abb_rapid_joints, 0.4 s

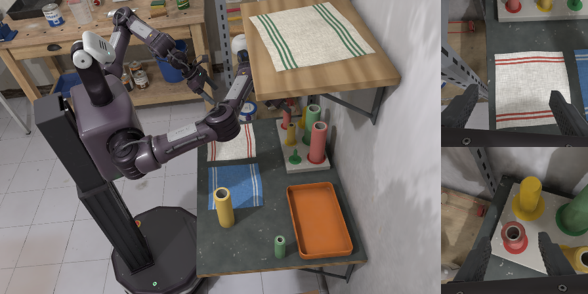R joints 101 14 -100 65 -65 -13 -42, 712 -55 151, 56 2 -83, 4 -100 1, 56. L joints 126 49 -102 130 -65 0 -35, 463 85 224, 49 -28 -83, -50 -86 0, 85. Torso joints 644. Base. Camera 125 -1017 1114, 20 66 -72, 91 -40 -12
T_ROB_R: MoveAbsJ [101.5,13.7,-100.5,64.9,-65.2,-12.9,-41.8], vmax, fine, tool0;
T_ROB_R: g_MoveTo 56.1;
T_ROB_L: MoveAbsJ [126.1,49.1,-102.3,130.5,-65.4,0.1,-35.3], vmax, fine, tool0;
T_ROB_L: g_MoveTo 85.1;
Set_torso [643.7];
Set_base [0.0,0.0,0.0];

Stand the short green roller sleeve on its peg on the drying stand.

T_ROB_R: MoveAbsJ [105.9,27.2,-96.7,85.8,-72.7,-14.6,-34.8], vmax, fine, tool0;
T_ROB_R: g_MoveTo 56.7;
T_ROB_L: MoveAbsJ [126.0,49.0,-102.3,130.4,-65.4,0.1,-35.3], vmax, fine, tool0;
